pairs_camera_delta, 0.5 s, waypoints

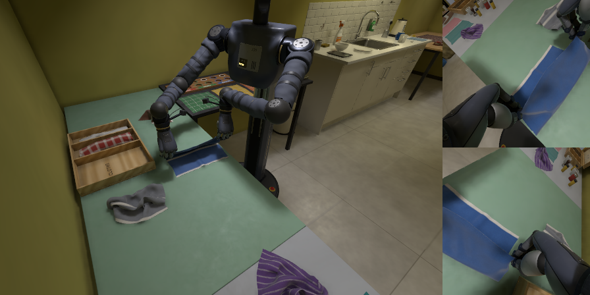R -239 31 1020, -21 56 80, 46 78 -42, 0, tips 13 45 123, 20 52 126, 4 48 125, -12 47 122, -28 49 110. L -12 -55 1122, -21 55 81, -15 -83 53, 0, tips 14 -43 124, 22 -51 126, 4 -48 126, -13 -47 121, -28 -49 109. Base. Camera 732, 2 -79 -61

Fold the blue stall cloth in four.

R: position x=+11 y=+28 z=-4 rotation rx=+5.5 ry=-2.1 rz=+3.0 grip=+1 thumb thumb_x=+4 thumb_y=+18 thumb_z=-8 index index_x=-1 index_y=-15 index_z=-6 middle middle_x=+1 middle_y=-5 middle_z=-3 ring ring_x=+0 ring_y=+1 ring_z=+0 little little_x=+1 little_y=+0 little_z=+0 | L: position x=+13 y=+32 z=-3 rotation rx=+5.3 ry=-2.5 rz=+2.7 grip=+1 thumb thumb_x=+4 thumb_y=-27 thumb_z=-12 index index_x=-2 index_y=+18 index_z=-8 middle middle_x=+1 middle_y=+8 middle_z=-4 ring ring_x=+0 ring_y=-1 ring_z=+0 little little_x=+0 little_y=+0 little_z=+0 | base forward=+0 left=+0 turn_left=+0.0
